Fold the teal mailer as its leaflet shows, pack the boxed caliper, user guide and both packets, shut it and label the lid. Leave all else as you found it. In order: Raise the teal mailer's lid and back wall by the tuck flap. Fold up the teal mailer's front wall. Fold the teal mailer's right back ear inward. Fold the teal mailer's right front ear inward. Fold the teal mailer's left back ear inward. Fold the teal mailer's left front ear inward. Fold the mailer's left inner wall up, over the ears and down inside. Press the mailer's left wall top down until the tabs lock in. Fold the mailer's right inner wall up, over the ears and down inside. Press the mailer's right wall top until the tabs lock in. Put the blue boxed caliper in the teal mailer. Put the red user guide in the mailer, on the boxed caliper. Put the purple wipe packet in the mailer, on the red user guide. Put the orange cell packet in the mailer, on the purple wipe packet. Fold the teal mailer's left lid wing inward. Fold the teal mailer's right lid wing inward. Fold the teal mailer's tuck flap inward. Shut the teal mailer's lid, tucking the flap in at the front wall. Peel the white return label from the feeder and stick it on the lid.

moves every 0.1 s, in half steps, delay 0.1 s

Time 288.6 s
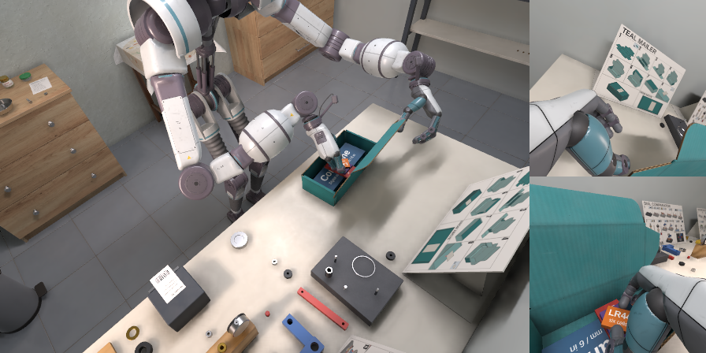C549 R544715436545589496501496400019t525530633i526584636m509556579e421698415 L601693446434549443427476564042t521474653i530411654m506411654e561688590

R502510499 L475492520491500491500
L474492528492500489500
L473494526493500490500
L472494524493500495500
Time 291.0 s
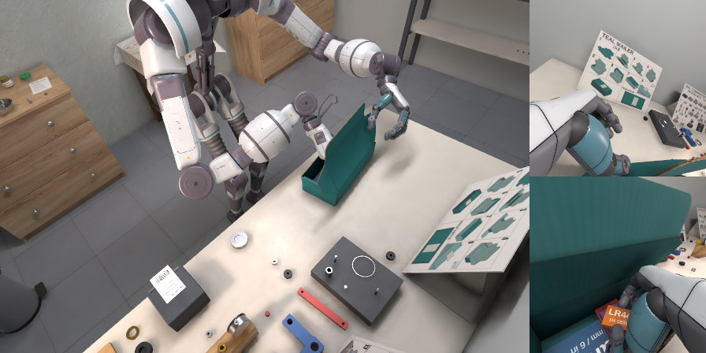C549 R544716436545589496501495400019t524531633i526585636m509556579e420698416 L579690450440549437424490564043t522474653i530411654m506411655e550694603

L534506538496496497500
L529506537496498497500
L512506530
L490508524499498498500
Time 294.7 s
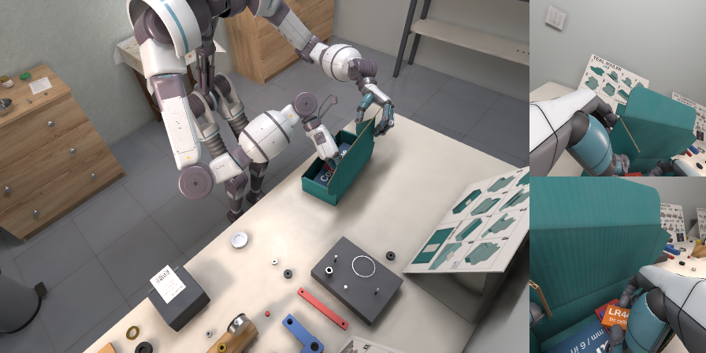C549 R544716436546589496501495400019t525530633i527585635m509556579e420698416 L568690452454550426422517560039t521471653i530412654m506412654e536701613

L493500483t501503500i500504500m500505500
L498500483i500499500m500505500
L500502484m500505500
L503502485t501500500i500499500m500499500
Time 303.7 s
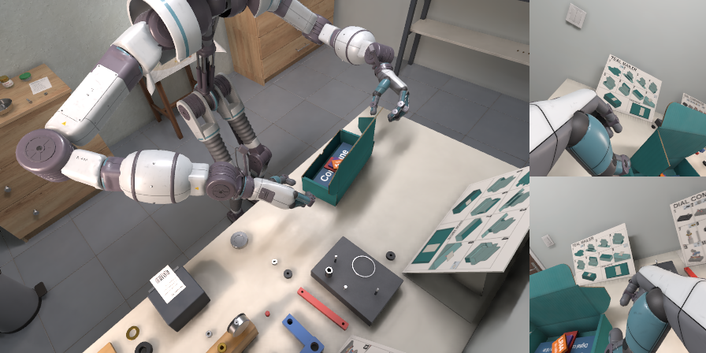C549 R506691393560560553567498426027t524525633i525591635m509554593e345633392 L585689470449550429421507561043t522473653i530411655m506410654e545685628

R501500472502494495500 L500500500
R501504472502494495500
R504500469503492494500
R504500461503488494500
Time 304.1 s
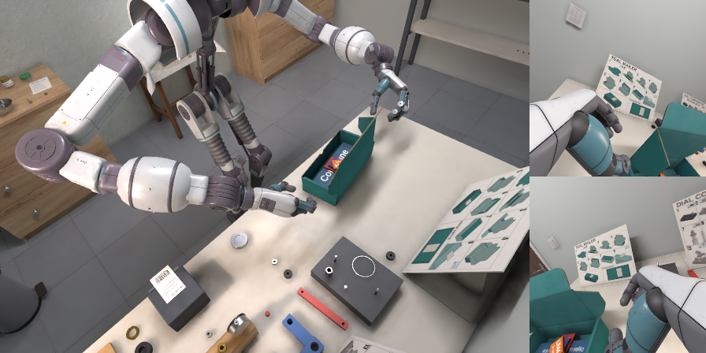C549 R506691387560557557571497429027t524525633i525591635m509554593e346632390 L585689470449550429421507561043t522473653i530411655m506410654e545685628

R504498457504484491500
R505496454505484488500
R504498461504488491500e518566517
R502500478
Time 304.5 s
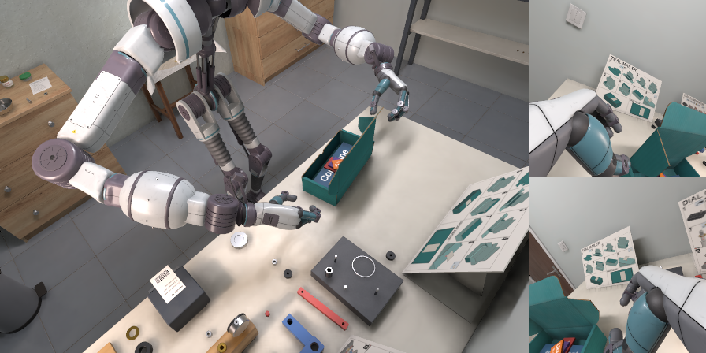C549 R507690379557551565577494437027t524525633i525591635m509554593e349645393 L585689470449550429421507561043t522473653i530411655m506410654e545685628

R500500496
R499500503500500500500
hold
hold
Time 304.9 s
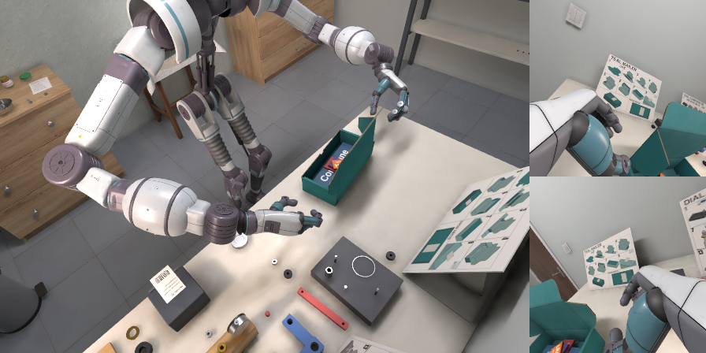C549 R507690376556550566579493439027t524525633i525591635m509554593e350649394 L585689470449550429421507561043t522473653i530411655m506410654e545685628

hold
hold
L498498501
hold
hold
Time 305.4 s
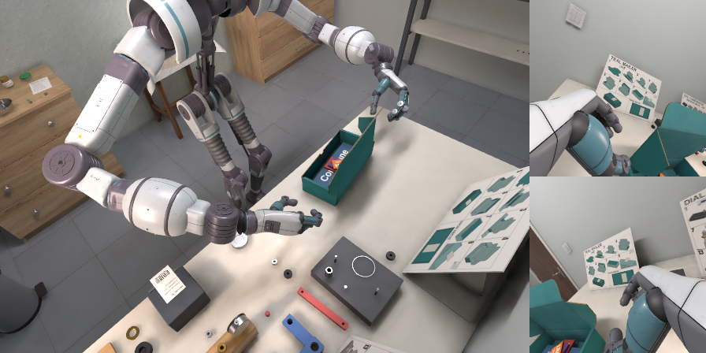C549 R507690376556550566579493439027t524525633i525591635m509554593e350649394 L585689470449550429421507561043t522473653i530411655m506410654e545685628

hold
Rt500500501i500501502
Rt500495508i500508511m499501511
Rt501482517i501522518m498511535
Rt501470518i503527516m497544555
Rt498469509i506527506m498570545
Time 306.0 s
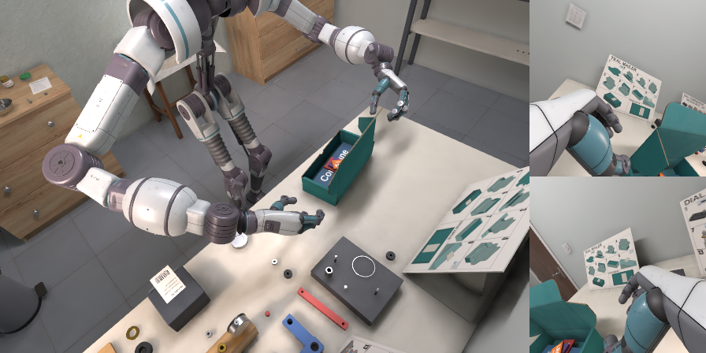C549 R507690376556550566579493439051t525512647i525609651m507559620e350649394 L585689470449550429421507561043t522473653i530411655m506410654e545685628

Rt497482501m499560522
Rt497492499
Rt498497499m500511499
hold
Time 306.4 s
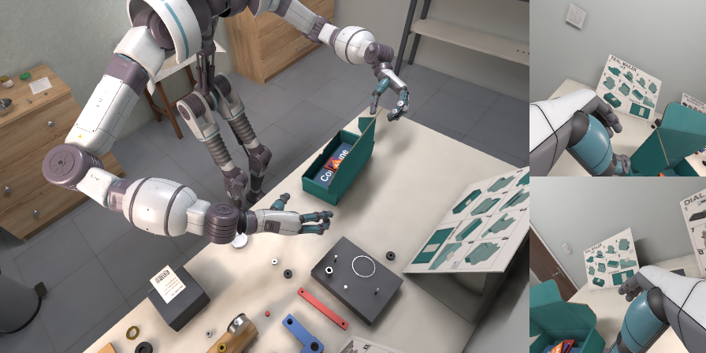C549 R507690376556550566579493439119t522488652i530630653m506627655e350649394 L585689470449550429421507561043t522473653i530411655m506410654e545685628

hold
Rm500501500
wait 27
R514500497t500506501i500494501m500497500 L472498529510498490500t500498500i500502500m500502500
R528498492t500508501i500492501m500493500 L443494555523496479500t500494500i500506500m500505500e488462566
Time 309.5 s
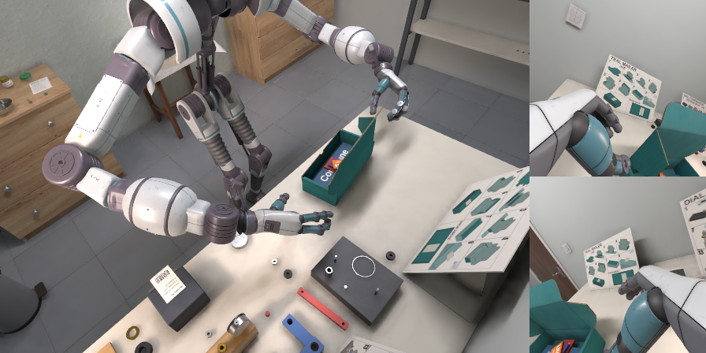C549 R507690376556550566579493439119t521486652i530630654m506630654e350649394 L584689471450550430421507561042t522473653i530411655m506410654e545685628

R533494494t500509501i500493500m500491500 L431488562527496474500t500491500i500509500m500508500e482464564
R532496492t500508500i500494500m500490500 L434490551526496477500t500490500i500510500m500510500e483476545
R533496489t500506500i500494500m500490500 L437496527526496477500t499491500i500505500m500510500
R535500490t500506500i500493500m500489500 L440504503528496476500t499497500i500505500m500504500
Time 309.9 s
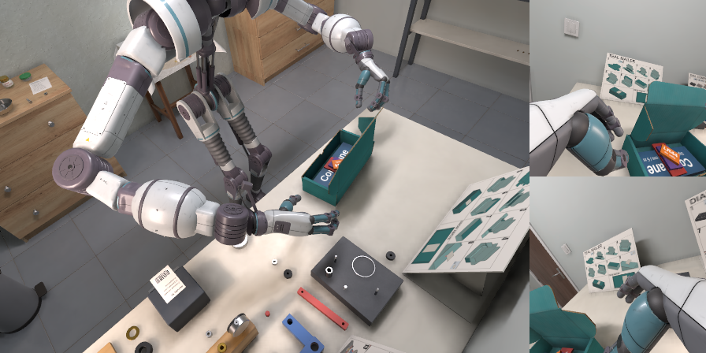C549 R514689375556550567579493439100t522498653i530619654m506619654e356652392 L571688483463571440420510560022t522463653i530421655m506420654e541679640

R535498488497500499500t500507500i500492500m500489500 L444502485528496476500t500497500i500504500m500503500
R533498489t500508500i500490500m500495500 L447500474527496474500t501495499i500505499
R534498491t500509500i500490500m500495500 L454500466527496474500t500499500i500502500m500501500
R534496491500500500500t500510500i500489500m500494500 L460502456528496476500t500498500i500501500
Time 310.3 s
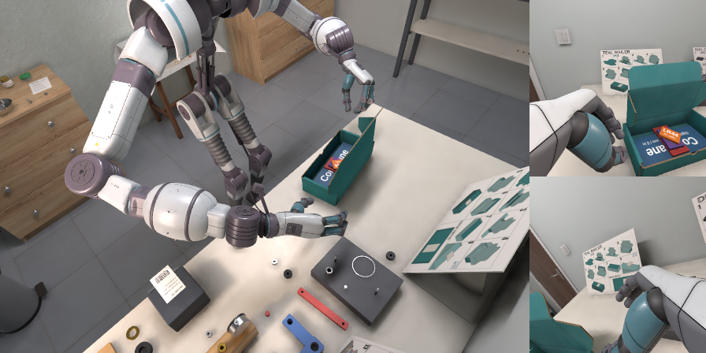C549 R522689372556550566579492439080t522507653i530608654m506608654e363656391 L560690480480587454420513559012t522458653i530426654m506425654e542685632

R533498494t500511500i500490500m500491500 L460504447528498476500t500494498i500504499m500502499
R532498496t500511500i500495500m500490500 L455508438528498476500t500498500i500502500m500503500
R528498501t500509500i500495500m500495500 L442510434528496476500t500498500i500502500m500501500
R522498502t500503500i500495500m500495500 L432510432526496477500t501494498i500504498m500502499
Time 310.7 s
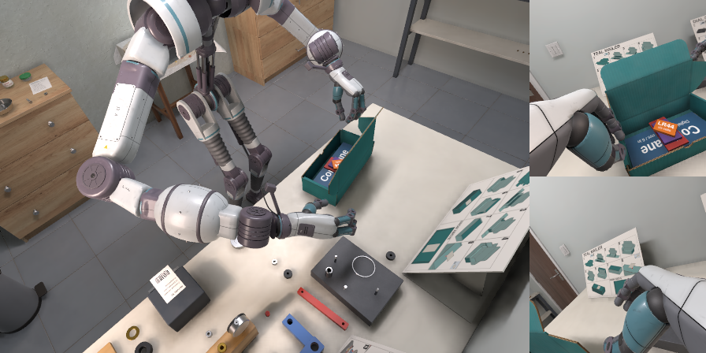C549 R529688372555550567579493440056t522520653i530597654m506597654e370659389 L552692469498596472421515559007t522455653i530428654m506427654e547695607

R518498504t500502500m500495500 L436512428524496478500t500500501i500501500m500502500e500528348
R517498507t500502500i500495500 L453518421520496482500t500499500i500501500m500501500e498516360
R517498511t500503500m500496500 L475522416514498488500t501492497i500505498m500502499
R516502517t500499500i500501500m500501500e506496494 L492528413t500501501i500499501m500501501
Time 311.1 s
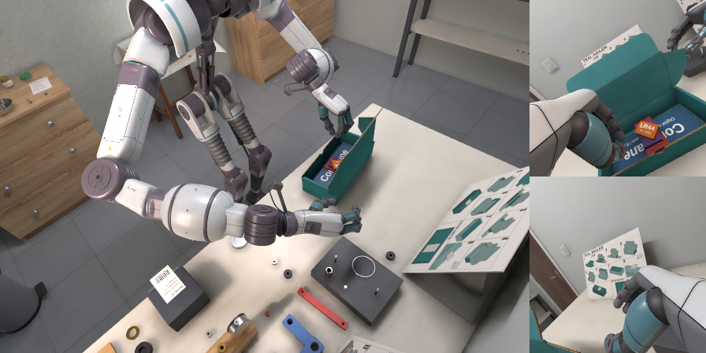C549 R533688373555550567579492440047t522523653i530591654m506592654e374659389 L541695454513598488421517559003t522453653i530431654m506428654e547702575

R515498519t500505500i500497500m500498500e506494494 L503532421t500497499i500501500m500501500
R515498519t500501500i500499500m500499500e505498497 L508540434500502500500t501491497i500505498m500502499
R513500520t500502500m500499500e506500499 L512544455t499503501i500498501m500500501
R512502518t500509498i500494499m500497499e504500500 L514544472m500499501
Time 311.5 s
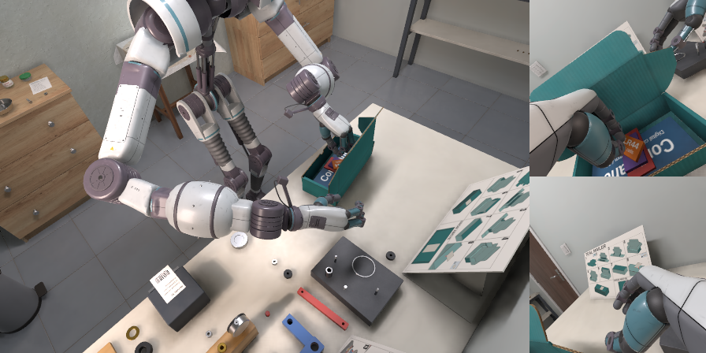C549 R536688377555550567579492440043t522526653i530589654m506590654e375659388 L541702438514599490422517560000t522448651i530433653m506430653e544703560

R507500512t500501500i500501500m500499500e502500499 L509528488
R503500505i500502500 Lt500503501
Rt500496501m500501501 L501502502
hold
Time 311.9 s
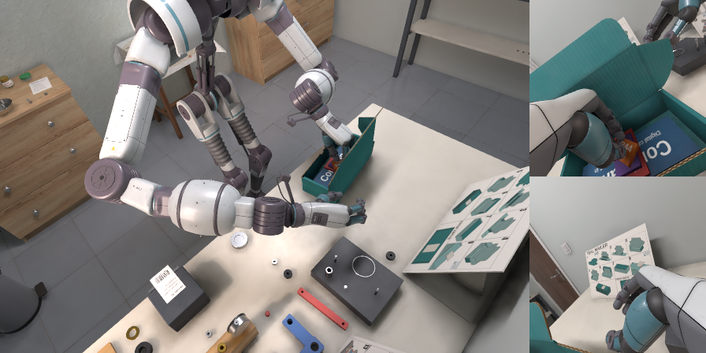C549 R538688379556550566579492439040t521528653i530589654m506589654e376659388 L543707436514599490422517560005t521454653i530429655m506429654e543704560

R498500501 L500502500
R488500504506500506500t500499500 L500508500
R480496506509500513500 L500514500
R477494508510500515500 L500518500
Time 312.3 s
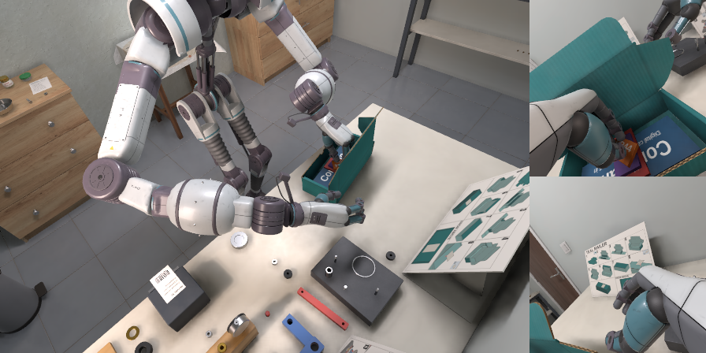C549 R536688379554550568579496439042t521527653i530590654m506590655e376658387 L543708436514598490422517560005t521455653i530429655m506429654e543704560

R476494511512500514500 L498518501
R475500513507500510500 L500520500
R476504515
R477510517 Lt501505501
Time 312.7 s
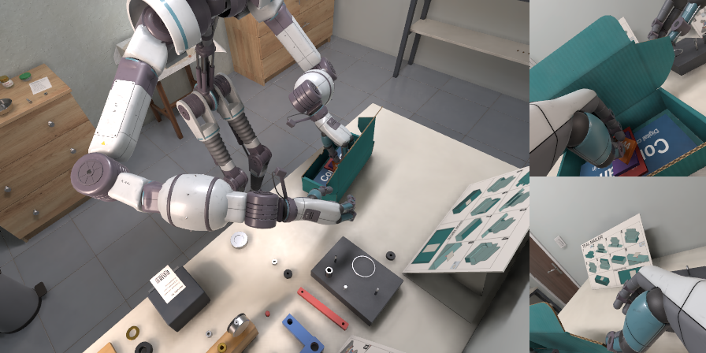C549 R530687382550550571579506439042t522527653i530590654m506590655e372652386 L542709436514598489422517560002t521451652i530429655m506429654e543704561

R478508519 Lt501506501
R482508521 Lt501507502
R483510523e479486502 Lt502507502
R485510524t499498501 Lt502508502
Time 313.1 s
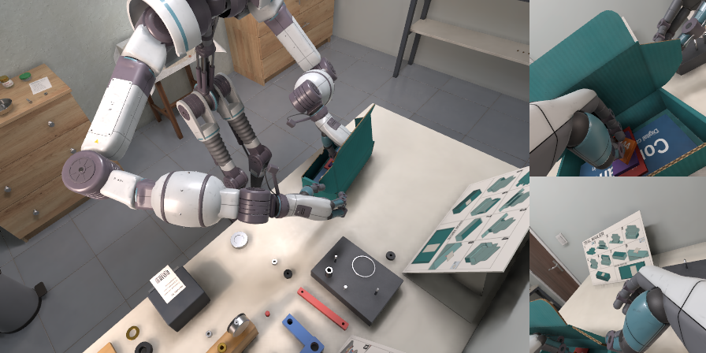C549 R525689387550550570579506439041t522528653i530590654m506590655e366650387 L542709436513598489422517560002t521451652i530429655m506429654e543705561

R487508527t499497501 Lt502508503
R494508526 Lt502509503
R499506528t499495500
R505504527 Lt502510503m499499501
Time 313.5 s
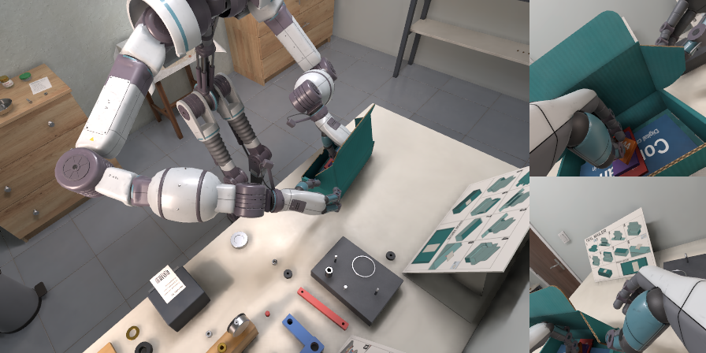C549 R523690393550550570579506439040t522529653i530590654m506590655e363648387 L542709436514598489422517560002t521452652i530429655m506430654e543705561

R511502524t498494500 Lt502511503
R509502516 Lt503511503
Rt499495501 Lt503511503
Rt500496501 Lt503512503m500499500
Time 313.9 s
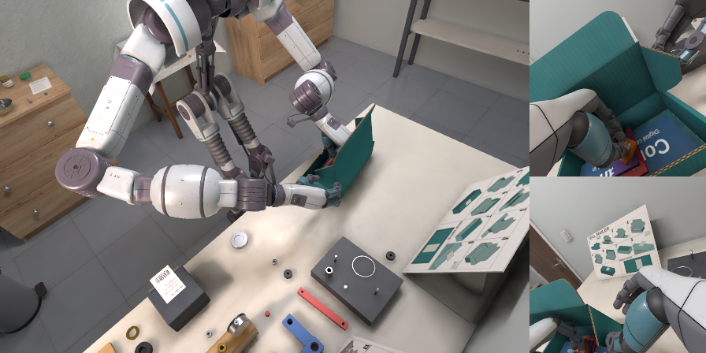C549 R524691397550550571579507439043t520526653i530590654m506590655e363648387 L543708436514598489422517560003t521452653i530429655m505429655e543704561

hold
Rt501499500 Lt502512503
Lt502513503
R504500500t501500500 Lm501499500
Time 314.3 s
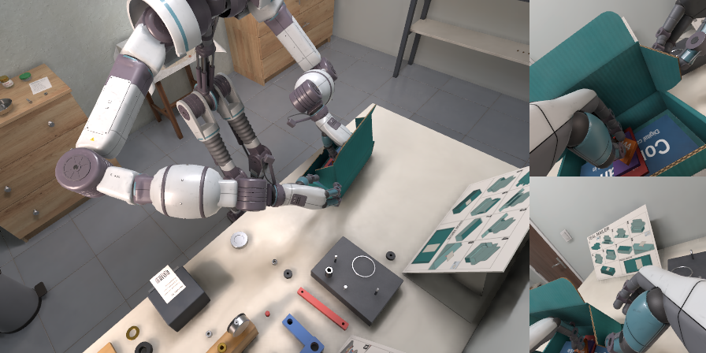C549 R524690397550550571579507439045t520524653i530590654m506590655e363648387 L543708436514598489422517560003t521453653i530429655m505429655e543704561

R513500511499500498500t501500500
R521500523498500496500 Lt502514503
R522500524492502489500t501501500 Lm500501500
R520498521484502479500
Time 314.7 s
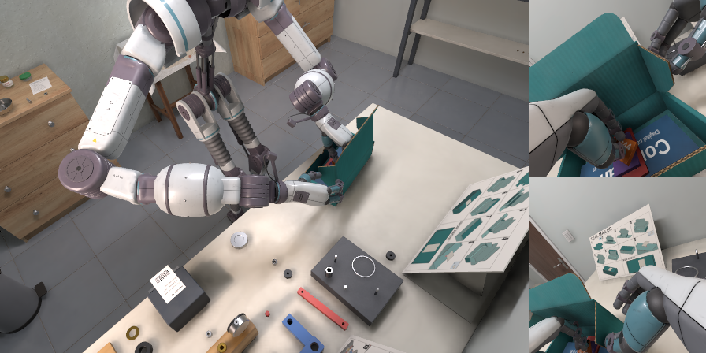C549 R527690400551550570579504439045t521524653i530590654m506590655e365649387 L543708436514598489422518560005t521454653i530429655m506428655e543704561

R521498523484500479500
R527498524489500483500t501502500i500499500m500499500 Lt502514503
R527498522494500489500t501503499e519508497
R524500519t501508499i500496500m500497499e520500494
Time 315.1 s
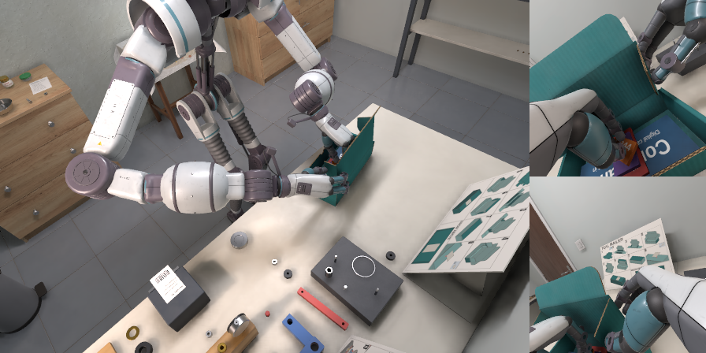C549 R531689405558549565579487440043t521526653i530589654m506589655e366653388 L543708436514598489422518560004t521454653i530429655m506429655e543704561

R520500516t501514498i500492499m500495499e516504496
R516504517t501512498 Lt502514503
R513506511t501506499m500496499
R514502504t500504499i500495499m500497499
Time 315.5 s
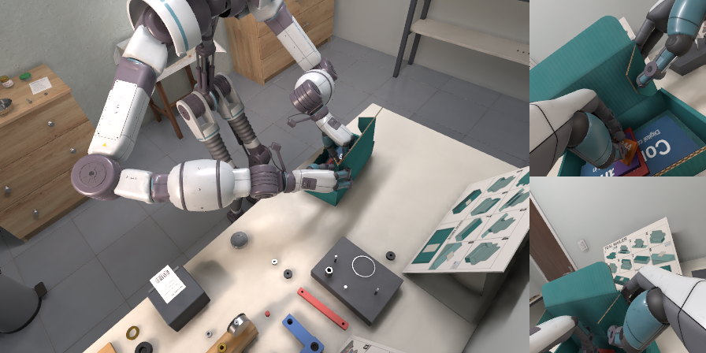C549 R535690409558549565579486440026t521537651i530584654m506584654e369654387 L543708436514598489422518560005t522454653i530429655m506429655e543704561

R513502502t501504500i500494499m500497500
R515500503t501505499i500495499m500497500
R517500502t501505499i500495499m500497500
R517500502t501506499i500495499m500496500 Lt502515503
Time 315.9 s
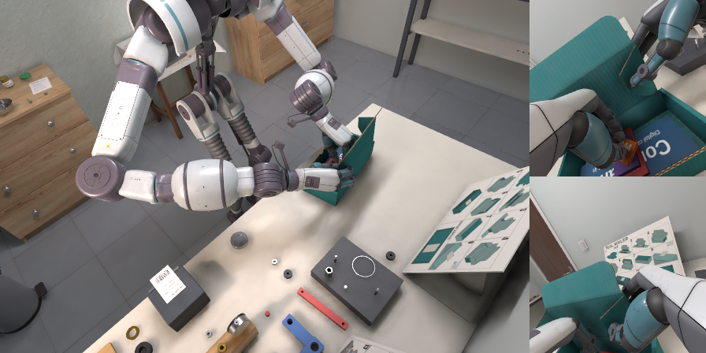C549 R538689410558549565579486440018t522541651i530579653m506580653e372656387 L543708436514598489422518560005t522454653i530429655m506429655e543704561

Rt501506499i500495499
R504502500t501507498i500495499m500497499
Rt501505499m500497499
Rt500499501i500499500m500499500
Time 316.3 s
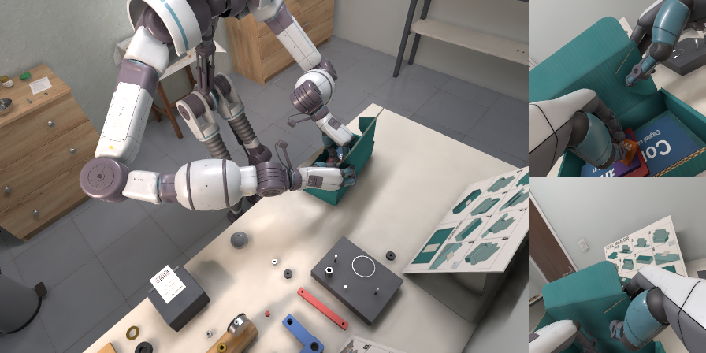C549 R539689410558549565579486440008t522546650i530575652m506576653e373657388 L543708436514598489422518560005t522455653i530429655m506429655e543704561

Ri500499501
Rt500500501m500500501 Lt501515503
Ri500498500m500499500
Rt500503499i500497499m500498500
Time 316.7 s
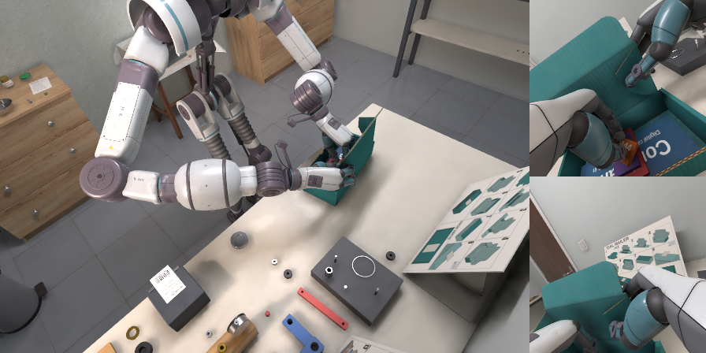C549 R539689410558549565579486440010t522545651i530575653m506576653e373657388 L543708436514598489422518560005t522455653i530429655m506429655e543704561

Rt500503499i500496499m500497500
Ri500497500m500499500
R494504497t500500501i500499500m500501500
R486504496t500499500i500502500m500502500
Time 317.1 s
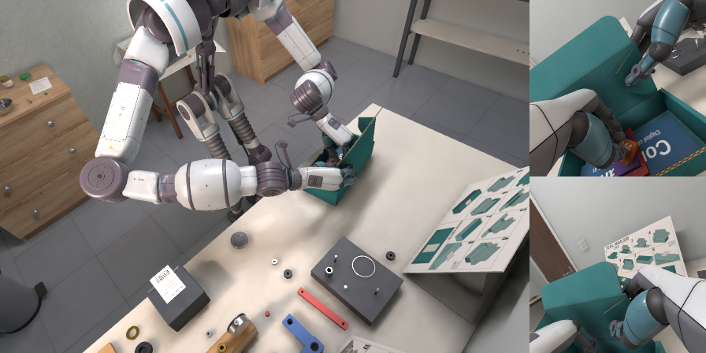C549 R539689410558549565579486440007t522546651i530573653m506574653e373657388 L543708436514598489422518560005t522455653i530429655m506429655e543704561

R486502491t500499500m500502500
R487500484t500499500i500501500m500502500
R488502482t500499500i500501500 Lt500515503
R484504483t500497500i500503500m500503500e486482496
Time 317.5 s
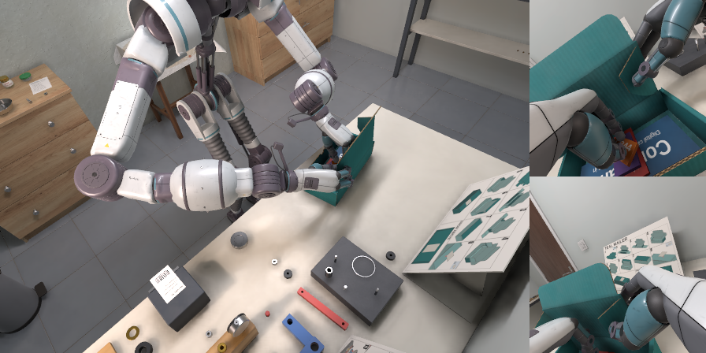C549 R536689408558549565579486440014t522543652i530577654m506577654e371655387 L543708436514598489422518560005t522455653i530429655m506429655e543704561

R479504482t500491500i500507500m500508500
R472504474t500485501i500513500m500513500
R465504460t500484500i500513500m500510500 Lt500514503
R457502441t500491501i500506501m500504501
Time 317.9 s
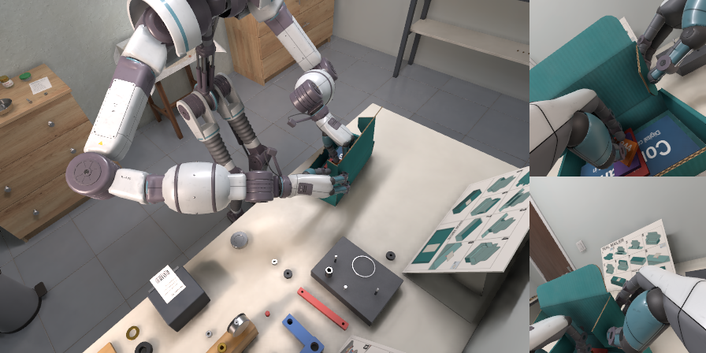C549 R531690403558549565579486440037t522531653i530588654m506588654e367652388 L543708436514598489422518560006t522455653i530429655m506429655e543704561

R449502423t500498501i500499501
R448504419500500500500
R465504448t500502500
R490502481
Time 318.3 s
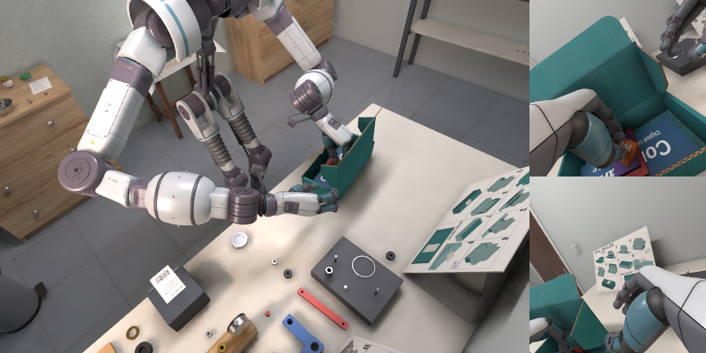C549 R520690388559549564578486439043t522526654i530590655m506590655e358655392 L543708436514598489422518560005t521455653i530429655m506429655e543704561

Lt500513503
hold
Lt500513502
hold
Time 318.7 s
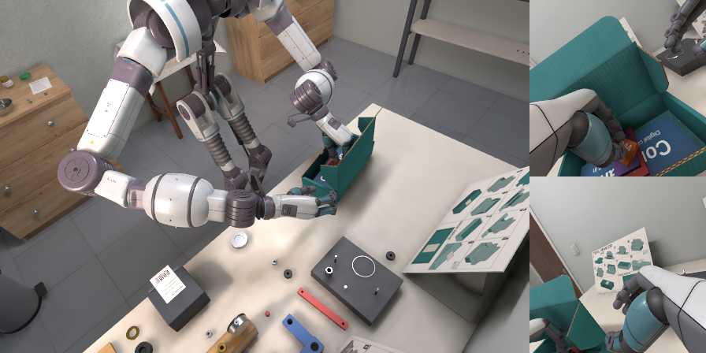C549 R520690388558549564578486440042t522527653i530590655m506590655e357655393 L543708436513598489422518560005t521455654i530429655m506429655e543704561

hold
R503504496
hold
hold
R502502499
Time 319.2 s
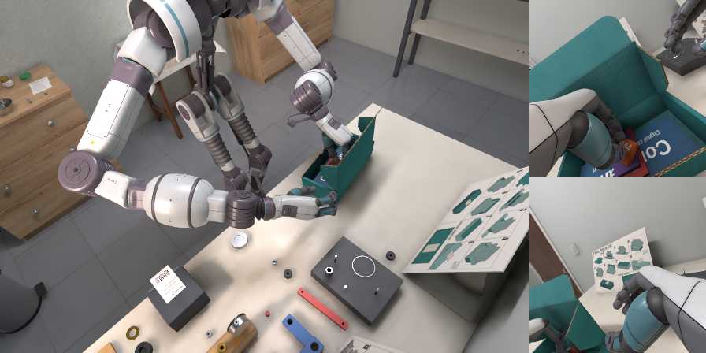C549 R520691387558549565578486440042t522527653i530590655m506590655e358656393 L543708436514598489422518560005t521455653i530429655m506429655e543704561

Lt500512503
R501502488496494497500t500503500i500495500m500496500 L499514503
R496500471486484491500i500496499m500499499 L497502504
R493498458481478485500t500510498i500492498m500496499 L497486506t500514503i500499500m500499500
R493498458479474482500t500501500i500497500m500497500e535556518 L493470513t500512502e510492497
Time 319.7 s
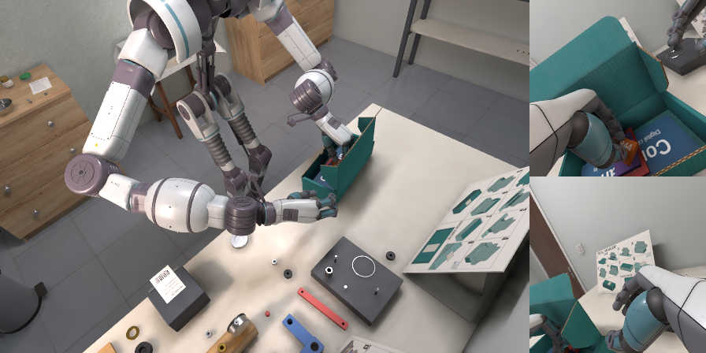C549 R519691383556551565582479447036t522529653i530585654m506587654e359660395 L543708436513599489422517560011t522460655i530429655m506429655e543705561

R503502467479474482500t500503501i500497501m500494501e550550512 L492456518t500500499i500497500m500497500e513488495
R517504473479474482500t500501501i500498501e565546506 L489450522t500493498e510488493
R532508478478474485500t500506500i500495500m500495500 L490444524501500502500t500491498e510490485
R537508480478474485500i500494500m500494500 L497438520502500504500t500496499i500497500m500497500e515486478
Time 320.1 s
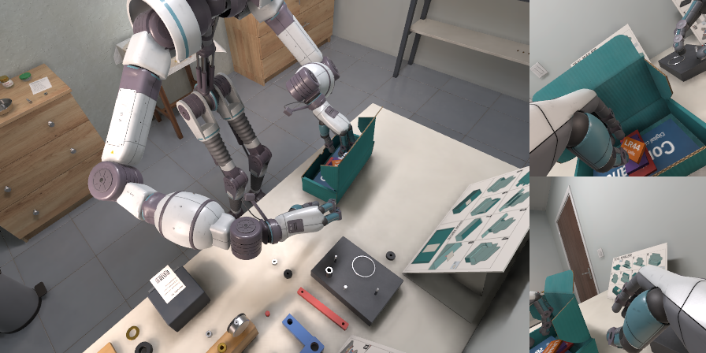C549 R520691376550555567586460468027t522534653i530581655m506582655e369671397 L540698440514598489422518560016t522462654i530426655m506427655e545703560

R539508484478474485500t500507500i500494500m500494500 L504432516503500505500t500499499
R540506485480474484500t500504500i500494500m500494500 L508428511505500504500t499502500i500497500m500496500
R539508488478474485500t500504500i500494500m500494500 L512428509505500504500t499502500m500498500
R538510491478474485500t500504500i500494500m500494500 L514430506506500506500t500504500i500497500m500497500
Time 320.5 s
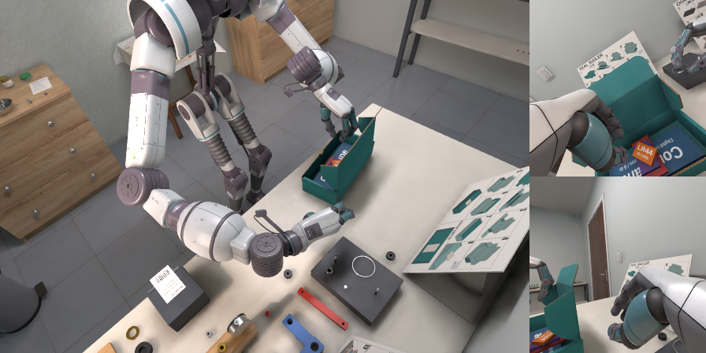C549 R529692373544559567584446492013t522540653i530573655m506574655e387677396 L541683444511599491422515560017t521461654i530423655m506423655e548699554

R533512498481478485500t500505500i500494500m500494500 L512436501t500502500i500498500e556442465
R527512508485482490500t499505500i500494500m500494500 L511450499505500504500t500503500i500496500m500497500e598402488
R521510514486486491500t499505500m500495500 L513458500505500504500e599394499
R520512516487486493500t500505500i500497499 L513462500503500505500t500499500i500501500m500501500e577408500
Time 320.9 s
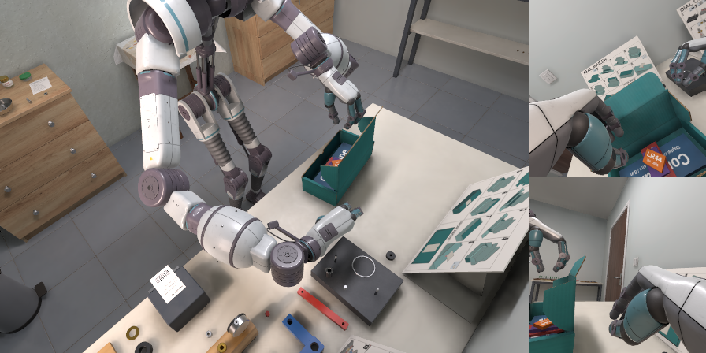C549 R535694373540564565577438513000t521546653i530566655m506566655e403679396 L544670444509599493421511561024t521464654i530420655m506420655e560687547

R521516523485482490500t500505500m500499499 L517454493504500507500t500502500i500499500m500498500e565412490
R527518529481478485500t501508497i500495498m500497498 L524440485505500509500t500500499i500501500m500501500e559406482
R533520532478476485500t501514495i499490497m500495498 L531440477507500510500t500503500i500497500m500497500e554402482
R536520537478474485500t503523490i499483493m501493496 L534450475507500510500t501500500i500500499m500500499e546406489
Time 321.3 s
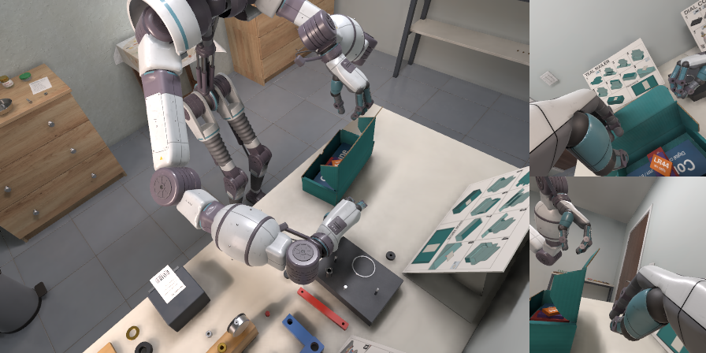C549 R540698378538568563568434531000t521551653i530565655m506563654e412679396 L548659442504600497421505561025t521465653i530419655m506419655e575667545

R537522544479476486500t504525489i499481491m501493496 L538464473506500511500t500503500i500497500m500497500e539418497
R537524548482478487500 L538478470505500509500e531432499
R538524559485484490500i495485493 L538488470505500509500e525442500
R538524570492490493500i493491495 L540492469505500509500e520446503
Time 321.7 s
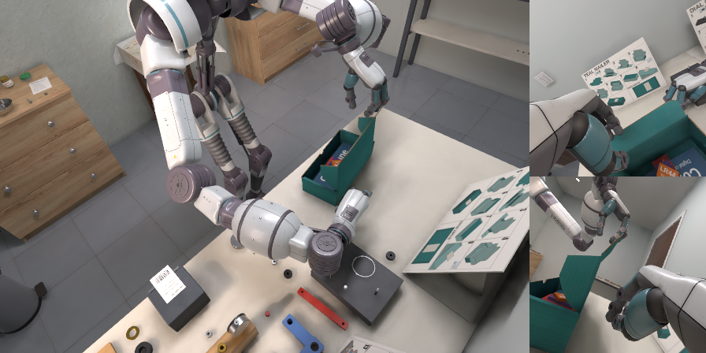C549 R548703388535573559554433551000t521556651i536558652m506562653e423680398 L555652436498600502421497561031t521467653i530417655m506417655e584649543

R536528583t504520491i495488494 L543498470505500509500e518448504
R537530594i498485493 L542502468505500509500e514450501
R525524568500500500500 L529504478e510468501
R511508528 L513500491
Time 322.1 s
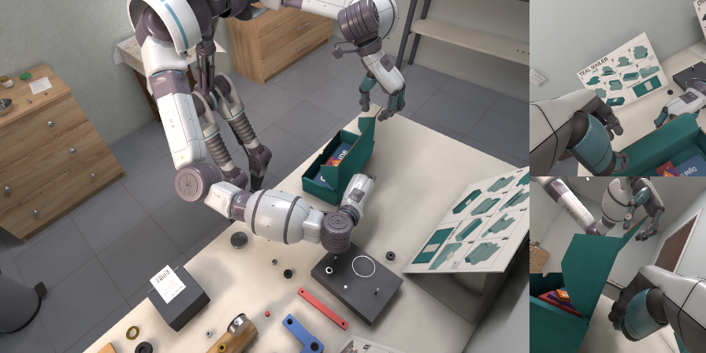C549 R556709406534574558551434554000t518556651i530562654m506563653e427685403 L564652430491599507421489560031t521468653i530416655m506416655e587637543

hold
R497500499500500500500
L500502500500500500500t500498500i500501500m500501500
R502508521 L495522503501500502500i500502500
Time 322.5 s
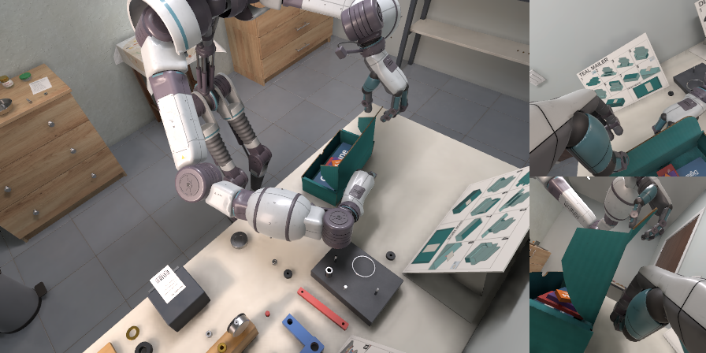C549 R556709407535574558551434555000t517556651i528562654m506563653e427686404 L564652429491599506421489561031t521468653i530416655m506416655e588635543

R505516547 L487550505502500504500t501492499i500505499m500503499
R504516550 L484562509504500503500t500498500i500502500m500502500
R504506532 L485550510t500495499i500504499m500502499
R501502518 L490530507t500502500i500499500m500500501
